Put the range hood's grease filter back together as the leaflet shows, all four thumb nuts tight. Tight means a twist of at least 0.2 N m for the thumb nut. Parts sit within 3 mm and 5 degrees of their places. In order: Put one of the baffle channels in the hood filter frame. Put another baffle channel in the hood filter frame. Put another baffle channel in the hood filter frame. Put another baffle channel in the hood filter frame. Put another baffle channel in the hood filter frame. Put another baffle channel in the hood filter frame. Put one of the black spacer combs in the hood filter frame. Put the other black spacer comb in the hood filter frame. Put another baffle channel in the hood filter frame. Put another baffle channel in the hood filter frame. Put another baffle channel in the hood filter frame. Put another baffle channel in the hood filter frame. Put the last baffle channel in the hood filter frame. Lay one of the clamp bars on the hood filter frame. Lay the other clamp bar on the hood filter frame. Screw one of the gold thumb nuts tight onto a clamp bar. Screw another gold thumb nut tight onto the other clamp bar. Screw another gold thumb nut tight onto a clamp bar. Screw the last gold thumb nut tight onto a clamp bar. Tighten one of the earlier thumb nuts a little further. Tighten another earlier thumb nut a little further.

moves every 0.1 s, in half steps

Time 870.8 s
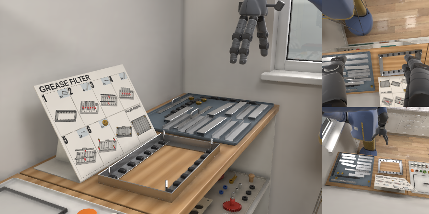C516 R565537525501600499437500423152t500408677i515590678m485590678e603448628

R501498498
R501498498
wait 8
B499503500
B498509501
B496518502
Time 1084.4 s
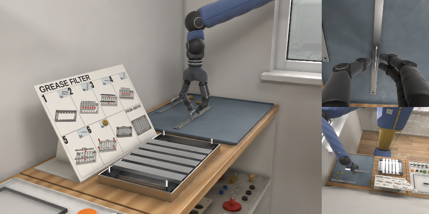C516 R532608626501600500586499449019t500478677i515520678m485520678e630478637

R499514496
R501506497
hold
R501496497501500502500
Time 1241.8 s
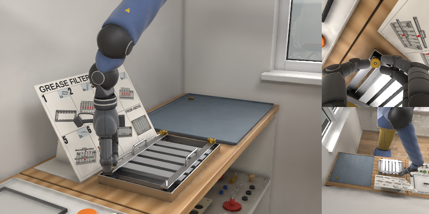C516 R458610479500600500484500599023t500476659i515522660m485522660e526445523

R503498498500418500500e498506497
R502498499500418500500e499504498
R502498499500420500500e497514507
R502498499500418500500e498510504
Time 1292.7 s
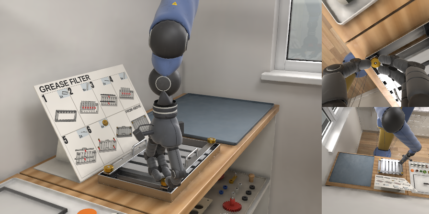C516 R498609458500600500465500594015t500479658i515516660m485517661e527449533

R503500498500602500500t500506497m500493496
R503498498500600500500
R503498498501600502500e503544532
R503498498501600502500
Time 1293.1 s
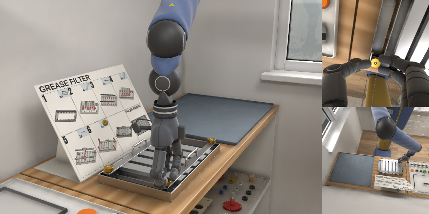C516 R498609458500600500540500592015t500479658i515516660m485517660e527460541

R503498498500602500500
R503498498500602500500
R503498498500600500500
R503498498500596500500e505540521
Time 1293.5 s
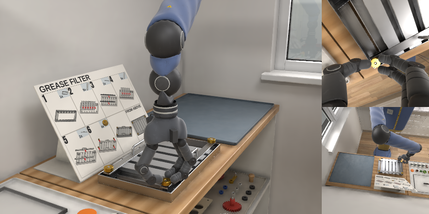C516 R498609458500600500593500537015t500479658i515516660m485517660e529471548

R503498498500596500500
R502498496500596500500
R501498497500596500500
R501498497500596500500
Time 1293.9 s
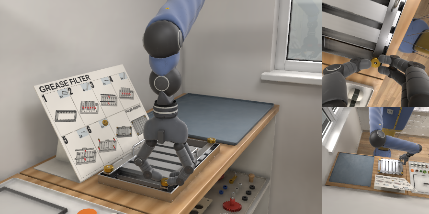C516 R498609458500600500593500464015t500479658i515516660m485517660e530480552

R501498497500596500500e506536513
R501498497501596502500
R501498497501596502500
R501498497500596500500
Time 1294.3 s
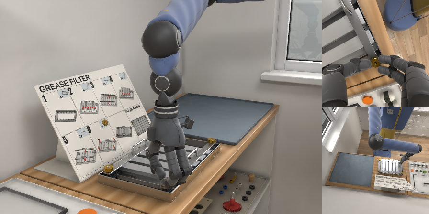C516 R498609458500600500545500411015t500479658i515516660m485517660e531488554

R501498497500596500500t500505498m500492495
R501498497500596500500
R499496498500596500500e506530505
R499496498500594500500
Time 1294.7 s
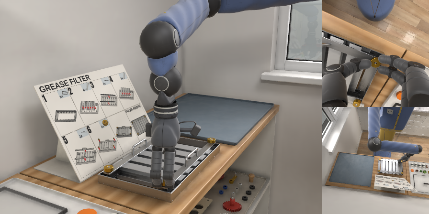C516 R498609458500600500474500404015t500479658i515516660m485517660e533496555

R499496498500590500500
R499498498500584500500e502504503
R499498498501584502500e496482498
R499496498501586502500e501494504
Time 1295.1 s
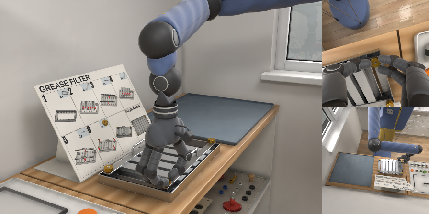C516 R498609458500600500424500435015t500479658i515516660m485517660e533498555

R500496500498586501500
R500498500498592501500
R500498500500584500500
R502498499500546500500
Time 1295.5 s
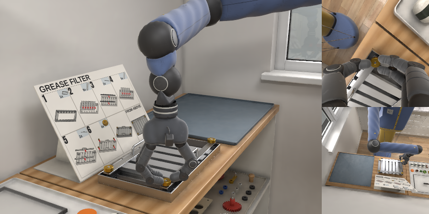C516 R498609458500600500400500504015t500478659i515516660m485517660e534503556

hold
hold
R502498499501500502500t500505498m500493496e497480502
R502500499501494502500t500502499i500498499m500497498e493460500
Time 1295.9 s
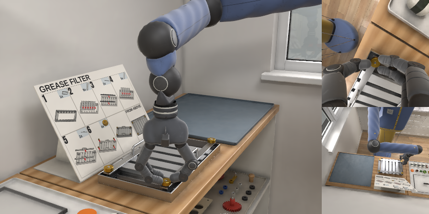C516 R498609458500600500400500509015t500478658i515516660m485517660e534502556

R502500499500466500500t500499500i500501500m500501500e492452498
R502500499500436500500t500498500i500502500m500502500
R502500499500420500500t500497500i500503500m500504500e493468493
R500498500502410499500t500497500i500503500
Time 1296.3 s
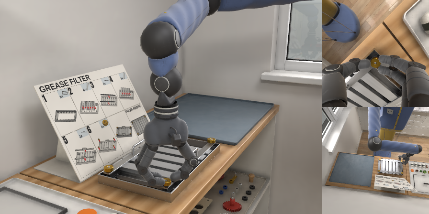C516 R498610458500600500405500469019t500476658i515518660m485518660e532493555

R501496497500406500500t500499500i500504500m500503500
R502498496500404500500t500501500e494466492
R502498499500402500500
R502498499500404500500e494462492
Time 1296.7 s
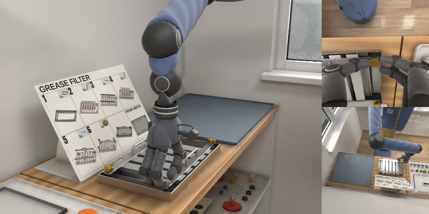C516 R498610458500600500451500413023t500476658i515521660m485521660e530485553

R502498499500404500500
R502496499502408499500
R502496499502414499500e495482493
R501500497499412498500
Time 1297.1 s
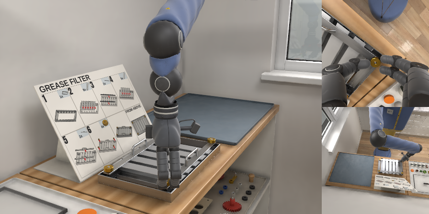C516 R498609458500600501518501402022t500476658i515521660m485521660e529478550

R502498499499408498500
R502496499500406500500
R502498499500404500500e496458483
R501498497500404500500
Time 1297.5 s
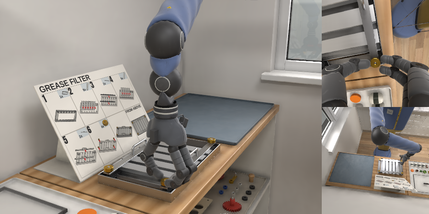C516 R498610458500600500579500439022t500476658i515521660m485521660e528471547

R501498497500404500500
R502498499500402500500e496458476
R503498501500400500500
R502498499500398500500e496452466
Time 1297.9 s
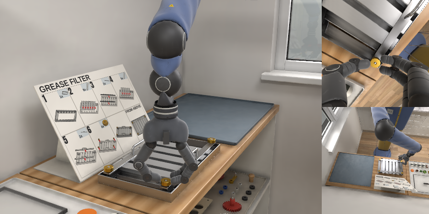C516 R498609458500600500600500500022t500476658i515521660m485521660e527460541

R502498499500400500500
R502496499500400500500
R502498499500400500500e499458464
R502498499500400500500
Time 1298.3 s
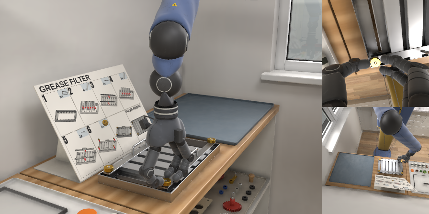C516 R498610458500600500564500577022t500476658i515521660m485521660e527450533

R503496498499400498500
R502498499499400498500e502460460
R500498500500402500500
R502496499500410500500e502474472
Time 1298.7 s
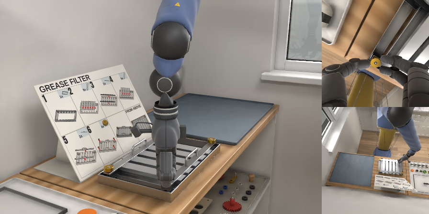C516 R498610458500600500493500600022t500476658i515521660m485521660e527440523

R502498499500418500500e501492494
R501498502500420500500e500506510
R501498502500418500500e500500500
R502498499500420500500e500502507
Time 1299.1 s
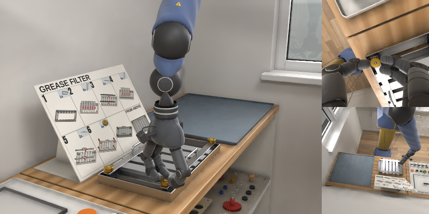C516 R498610458500600500441500581022t500476658i515521660m485521660e527439521

R502498499500420500500e500500500
R502498499500420500500e499506506
R502498499500436500500e500506510
R502498499500470500500
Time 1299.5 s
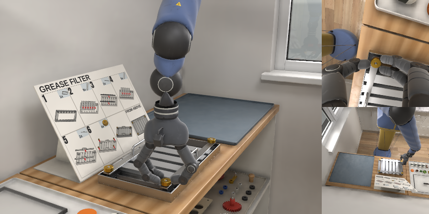C516 R498610458500600500404500529022t500476658i515521660m485521660e527439522

hold
hold
hold
Rt500506500i500495500m500495500
hold
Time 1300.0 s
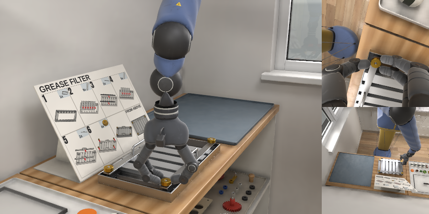C516 R498610458500600500403500526022t500477658i515521660m485521660e527439522

hold
R500498500t500499500i500495500m500499500
Rt500501499i500499499m500498499
Rt500504497i500497498m500496498
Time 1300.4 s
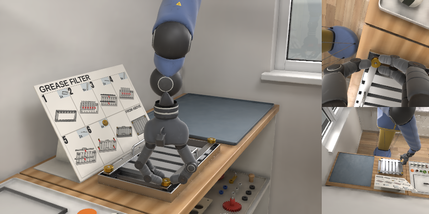C516 R498609458500600500404500526016t500478659i515517660m485518660e527439522

Rt500507496i500497497m500495497
Rt500506497i500497498m500496498
R502498499500524500500
R502498499500566500500i500496498
R500498500500594500500m500495498
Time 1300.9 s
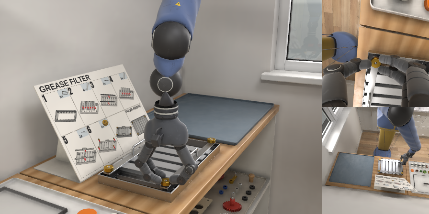C516 R498610458500600500412500548016t500479658i515517660m485518660e527442525

R500498500500602500500t500506497i500495497m500494497
R502498499500604500500
R502498499500600500500t500507497
R502498499501600502500
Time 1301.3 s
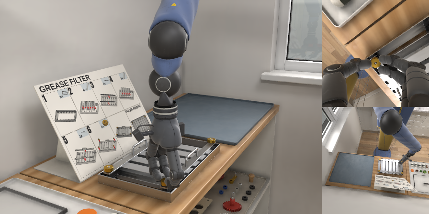C516 R498610458500600500462500593016t500479658i515517660m485518660e527453535

R502498499501600502500
R502498499500598500500
R502498499500598500500e503544529
R502498499501598502500
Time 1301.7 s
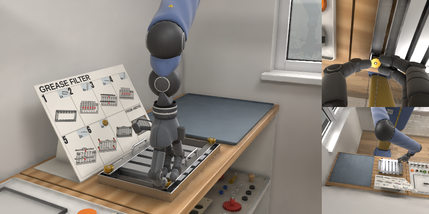C516 R498610458500600500546500589016t500479658i515517660m485518660e528463543

R502498499501598502500
R502498499500598500500
R502498499500598500500
R502496499500598500500
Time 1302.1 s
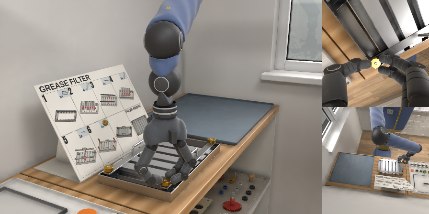C516 R498610458500600500594500533016t500479658i515517660m485518660e529474548

R502496499500598500500e505538518
R502498499500598500500
R502498499501598502500
R502496499501598502500
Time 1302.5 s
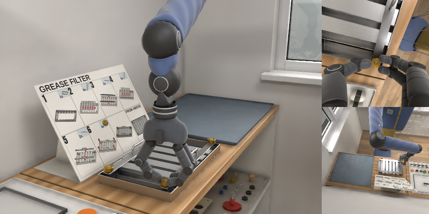C516 R498610458500600500591500459015t500480658i515517660m485518660e530482552

R501498497500598500500
R501498497500598500500e507538510
R501496497500596500500
R501496497500594500500
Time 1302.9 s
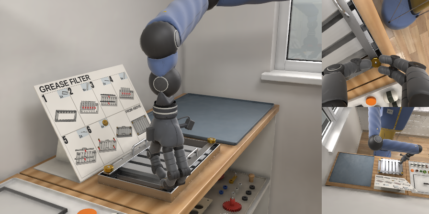C516 R498610458500600500547500412015t500480658i515518660m485518660e532491554

R501496497501594502500
R501496497501594502500e506530505
R501496497498594501500
R499496496498594501500
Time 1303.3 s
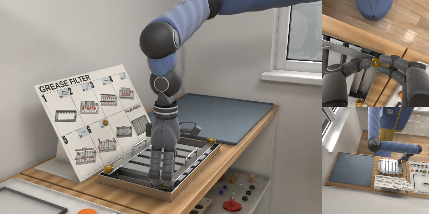C516 R498610458500600500469500405015t500480658i515518660m485518660e533499556

R498496497500592500500e499498498
R498496497500590500500e495480496
R498496497500590500500
R499498498500592500500
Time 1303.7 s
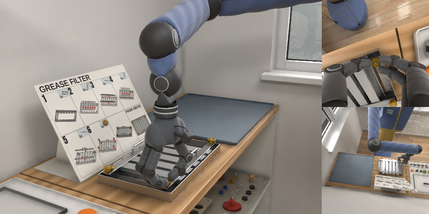C516 R498610458500600500415500447015t500479659i515517660m485517660e533499556

R499498498500580500500e506522505
R499498498501546502500
hold
hold
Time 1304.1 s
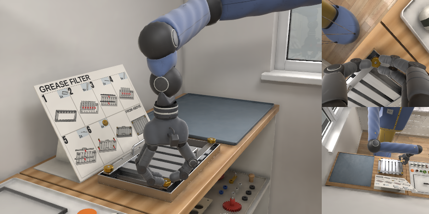C516 R498610458500600500401500483015t500479659i515517660m485517660e534502556

R499498498t500506497m500496497e499490503
R499500498500494500500t500503499i500498499m500498499e494470499
R499500498500466500500t500499500i500501500m500501500e492452498
R499498498500434500500t500498500i500502500m500502500
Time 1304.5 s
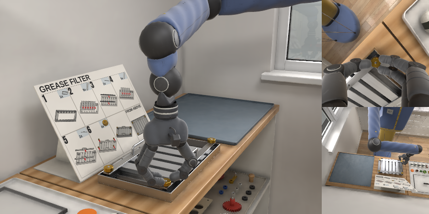C516 R498610458500600500404500473016t500479658i515517660m485517660e532496555

R499500498500418500500t500497500i500504500m500504500e494466495
R501500497500410500500
R501498497500406500500
R502498499500402500500t500499500e493462490
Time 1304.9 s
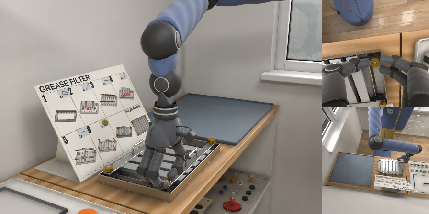C516 R498610458500600500441500419022t500476659i515521660m485521660e531489554

R502496499500402500500m500501500
R502498499500404500500t500501500
R503498498501404497500t500501500e494464487
R502496499502408499500
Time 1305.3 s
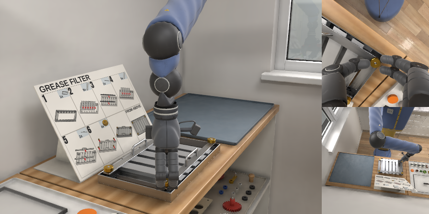C516 R498610458500600500512500401022t500476658i515521660m485522660e529480551

R502496499500412500500e499484498
R501496497500414500500
R502500499500410500500
R502500499500404500500e496462483
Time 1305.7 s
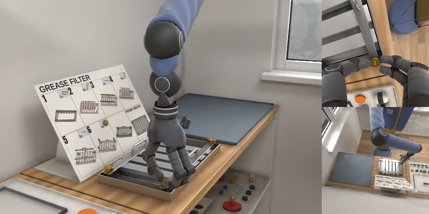C516 R498610458500600500572500431022t500477658i515521660m485522660e529474549

R502498499500404500500
R503498498500404500500e496458481
R501496497500402500500
R502498499502400499500
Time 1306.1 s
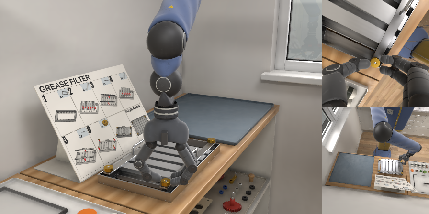C516 R498610458500600500599500489022t500476658i515521660m485522660e528464544

R502498499502400499500e497452471
R501498497499400498500
R502498499499400498500
R502498499500398500500e499454467
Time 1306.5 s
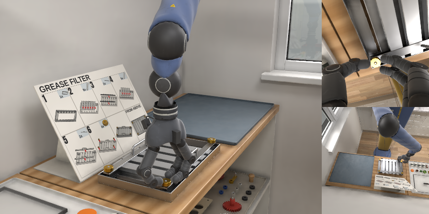C516 R498610458500600500573500569022t500476658i515521660m485522660e527454536

R500496500500398500500
R502498499500400500500
R504498499499400498500e503456462
R503496501499400498500
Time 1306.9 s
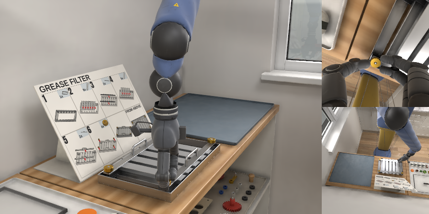C516 R498610458500600500503500600022t500477658i515521660m485522660e527443526

R500496500500414500500
R502498499500454500500
R502498499
hold
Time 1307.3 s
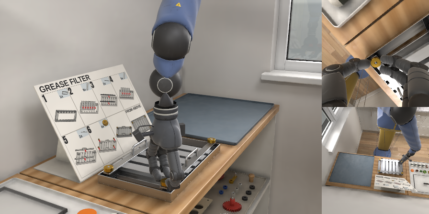C516 R498610458500600500464500593022t500477658i515521660m485522660e527439521

hold
Rt500505500i500496500m500495500
hold
Rt500499500i500496500m500495500
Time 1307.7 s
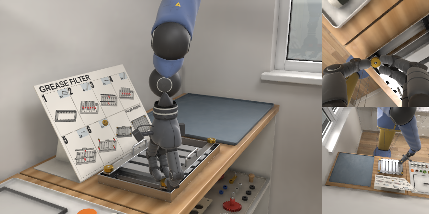C516 R498610458500600500465500593019t500478659i515520660m485520660e527439521

Rt500498499i500496500m500495500
Rt500501499i500499500m500499500
Rt500507497i500496498m500496498
Rt500512495i500493496m500493496
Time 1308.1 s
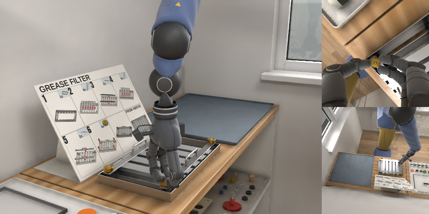C516 R498610458500600500465500594016t500479658i515517660m485516660e527439521

Rt500512494m500492495
R502500499500510500500t500512494i500490495m500490495e499516523
R502500499498538501500t500512494e497560570
R501498497498562501500t500513494i500489495e498600603
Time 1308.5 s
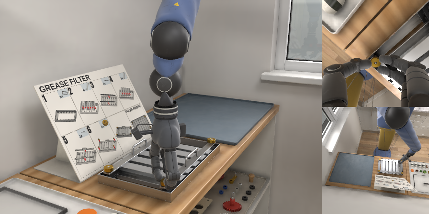C516 R498610458500600500483500599015t500479658i515518660m485517660e527444528

R502498499500570500500t500513493i500488494m500488494e501626599
R502500499500572500500e505618581
R501500497500572500500
R501500497501572502500
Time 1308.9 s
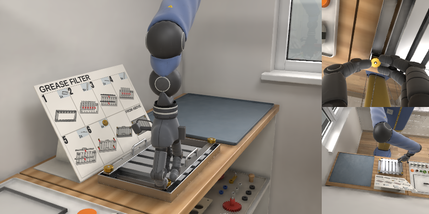C516 R498610458500600499530501595015t500479659i515517660m485516661e528466544

R501500497501572502500
R501500497500570500500
R501498497500570500500
R501498497500572500500
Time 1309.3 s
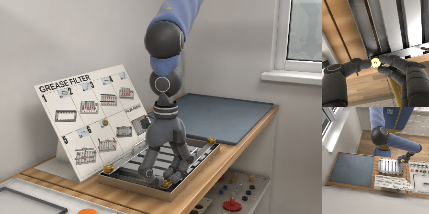C516 R498610458500600500580500560015t500480659i515517660m485517661e529473548

R501498497500572500500
R501498497500570500500
R501498497500570500500e502516506
R501498497500572500500
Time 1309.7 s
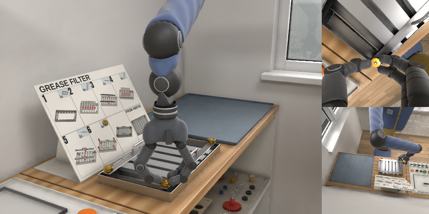C516 R498610458500600500599500517015t500480659i515517660m485517661e529479550

R501498497500572500500e504524509
R501498497500560500500
R501498497500530500500
hold
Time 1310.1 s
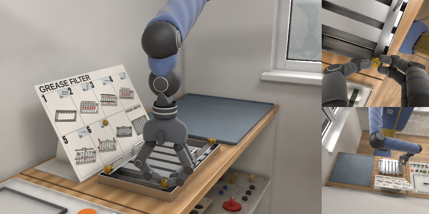C516 R498610458500600500597500476015t500480659i515517661m485517661e530483552

hold
R501498497501528502500
R501498497501554502500
R501498497500562500500e500502500
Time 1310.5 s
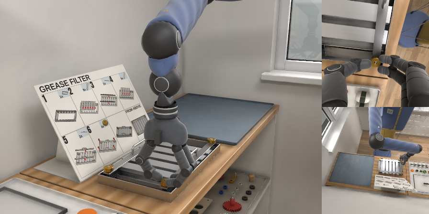C516 R498610458500600500588500452015t500479659i515517660m485517661e530485552

R501498497500562500500e498484497
R499498496500564500500e499496498
R499498496500564500500
R499498496500564500500e501502502
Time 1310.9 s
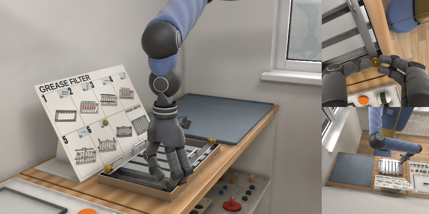C516 R498610458500600500556500417015t500479659i515517660m485517661e530485552

R501498497500562500500e499486498
R498498497500564500500
R498498497500560500500e503518505
R498498497500538500500
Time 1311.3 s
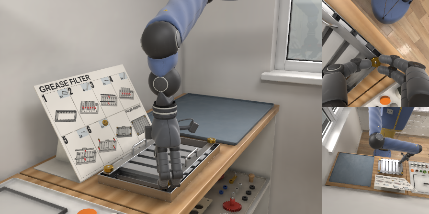C516 R498610458501600500516500401015t500480659i515517661m485516661e530485552

hold
hold
R501498497500500500500
hold
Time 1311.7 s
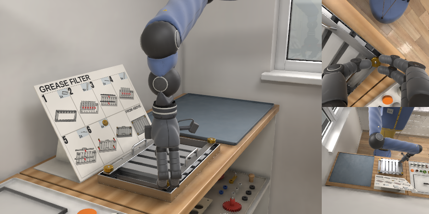C516 R498610458501600500514500401015t500479659i515517661m485516661e530485552

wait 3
Rt500509495i500492495m500492495
R501496497t500503499i500497499m500498499
Rt500499500i500501500m500501500
R501494497t500497500i500503500m500503500
R501490497t500496500i500504500m500504500
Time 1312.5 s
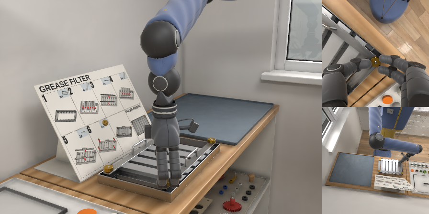C516 R497609458501600500514500401016t500479659i515518661m485517661e530485552

R503486501t500495500i500506500m500507500
R508476512500492500500t500498500e500460507
R515464526500480500500i500502499m500503499
R529468546500458500500e516430533
